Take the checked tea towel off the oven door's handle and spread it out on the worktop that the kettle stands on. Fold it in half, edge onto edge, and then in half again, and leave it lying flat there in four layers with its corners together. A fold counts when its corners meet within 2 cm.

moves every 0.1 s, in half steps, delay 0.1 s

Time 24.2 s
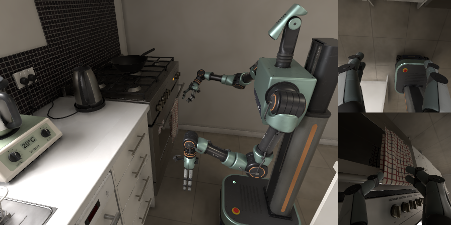C529 R531678630443572460554496416047t500467645i512531646m488531646e627633605 L522702443500600500522500597126t500575645i512426647m488426647e596668426

R501518498e496522499 L501520498e500522500
R501528498e496532499 L501530498e497532501
R501534498e497538501 L501536498e497538501
R501544498e497544498 L501544498e500542500
R501552498e493548495 L501554498e503544499
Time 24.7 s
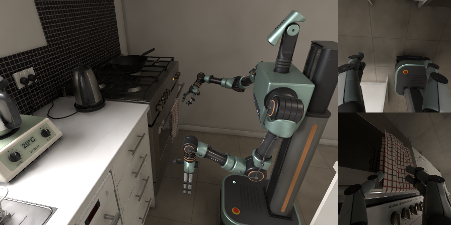C529 R531687630443572460554496416047t500467645i512531646m488531646e627642605 L522711443500600500522500597126t500575645i512426647m488426647e596676426

R501546498e495546497 L501548498e500542500
R501538498e498542499 L501542498e500542500
R501538498e498542499 L500540500e497542501
R501540498e497544498 L500542500e500542500
R501538498e498542499 L500538500e497542501
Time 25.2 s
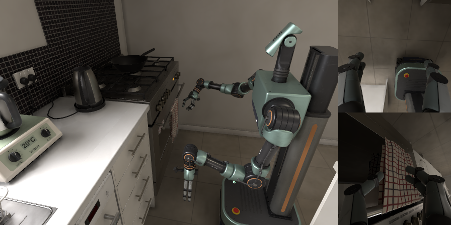C529 R531699630443572460554497416047t500467645i512531646m488531646e627653605 L522723443500600500522500597126t500575645i512426647m488426647e596687426

R501540498e498544499 L501540498e498542499
R501542498e497544498 L501542498e500542500
R501540498e497542498 L501542498e500542500
R501536498e498542499 L501540498e500542500
R501538498e498542499 L501540498e500542500
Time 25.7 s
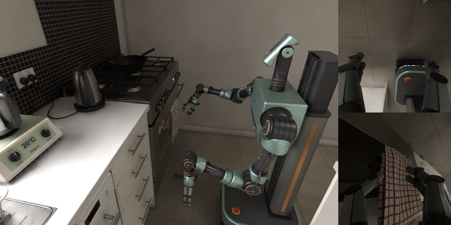C529 R531711630443572460554497416047t500467645i512531646m488531646e627664605 L522735443500600500522500597126t500575645i512426647m488426647e596698426

R501538498e498542499 L501540498e498542499
R501538498e498542499 L501540498e497542501
R501538498e498542499 L500540500e497542501
R501540498e498544499 L500540500e499542502
R501538498e498542499 L500540500e499542502
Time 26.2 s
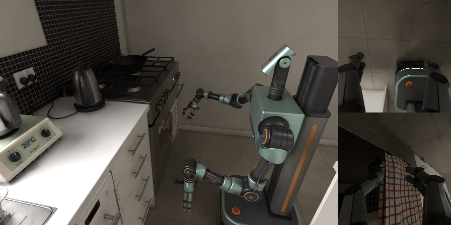C529 R531723630443572460554497416047t500467645i512531646m488531646e627676605 L522747443500600500522500597126t500575645i512426647m488426647e596709426

R501540498e498542499 L501540498e500542500
R501540498e498542499 L501540498e498542499
R501540498e498542499 L501540498e498542499
R501538498e498542499 L501540498e498542499
R501536498e500542500 L501540498e498542499
